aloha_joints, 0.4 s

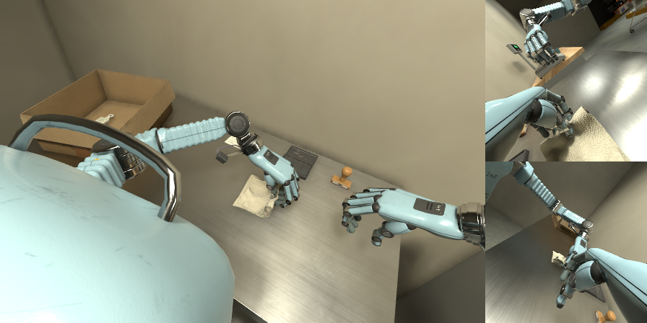R joints 65 83 -41 91 133 -75 -57, 506 -216 1042, 0 0 -100, 17 99 0, 34, tips 16 64 127, 25 114 127, 7 114 127, -12 115 122, -28 117 106. L joints 72 46 -48 81 108 -67 -47, 566 0 939, -1 1 -100, -5 100 1, 0, tips 16 -80 126, 25 -95 128, 6 -95 128, -11 -90 123, -28 -93 106. Torso joints 330. Camera 135 -91 1462, 66 33 -68, 51 -85 9
[1.256, 0.809, -0.838, 1.416, 1.886, -1.164, -0.815, 0.00, 0.016, -0.080, 0.126, 0.025, -0.095, 0.128, 0.006, -0.095, 0.128, -0.011, -0.090, 0.123, -0.028, -0.093, 0.106, 1.141, 1.447, -0.716, 1.587, 2.322, -1.306, -0.992, 0.31, 0.016, 0.064, 0.127, 0.025, 0.114, 0.127, 0.007, 0.114, 0.127, -0.012, 0.115, 0.122, -0.028, 0.117, 0.106, 0.330]

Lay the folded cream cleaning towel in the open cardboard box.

[1.321, 0.827, -0.832, 1.412, 1.889, -1.230, -0.766, 0.00, 0.017, -0.090, 0.122, 0.023, -0.089, 0.126, 0.006, -0.092, 0.126, -0.011, -0.090, 0.123, -0.028, -0.093, 0.106, 1.141, 1.446, -0.716, 1.587, 2.322, -1.306, -0.992, 0.31, 0.016, 0.063, 0.127, 0.025, 0.114, 0.127, 0.007, 0.114, 0.127, -0.012, 0.115, 0.123, -0.028, 0.118, 0.106, 0.330]
